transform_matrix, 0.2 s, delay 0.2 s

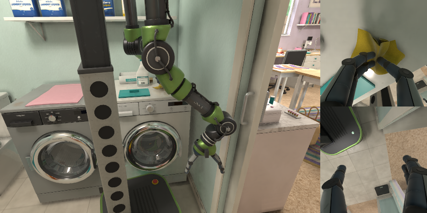R 253 -287 731, 7 -3 -100, 94 -34 8, 126, tips 0 -75 146, 12 74 147, -12 74 147. L 322 455 909, 0 0 -100, 53 -85 0, 2, tips 0 16 145, 12 -4 146, -12 -2 146. Base. Camera -101 -761 1282, 29 87 -41, 95 -33 -2
right matrix: 0.342 0.937 0.071 0.253 0.940 -0.341 -0.029 -0.287 -0.003 0.076 -0.997 0.731; gripper: 0.126; thumb: 0.000 -0.075 0.146; index: 0.012 0.074 0.147; middle: -0.012 0.074 0.147
left matrix: 0.846 0.533 0.001 0.322 0.533 -0.846 0.005 0.455 0.003 -0.004 -1.000 0.909; gripper: 0.002; thumb: 0.000 0.016 0.145; index: 0.012 -0.004 0.146; middle: -0.012 -0.002 0.146
base: 0.000 0.000 0.000

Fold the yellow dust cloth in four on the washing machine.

right matrix: 0.342 0.937 0.070 0.253 0.940 -0.341 -0.028 -0.287 -0.003 0.076 -0.997 0.731
left matrix: 0.846 0.533 0.000 0.322 0.533 -0.846 0.004 0.454 0.002 -0.003 -1.000 0.916; gripper: 0.000; thumb: 0.000 0.008 0.141; index: 0.012 0.002 0.143; middle: -0.012 0.005 0.143
